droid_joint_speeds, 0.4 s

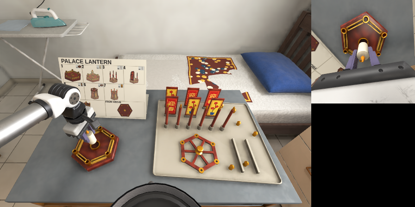R joints -98 103 98 119 82 77 85, 571 267 111, 0 0 -100, -97 26 0, 31. Torso joints 635. Base. Head 0 47. Camera 250 0 646, 68 0 -73, 0 -100 0

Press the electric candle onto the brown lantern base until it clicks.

[0.02, -0.05, 0.10, -0.02, 0.09, -0.05, -0.01, 0.99, 0.000, 0.000, 0.000, 0.000, 0.00, 0.00]
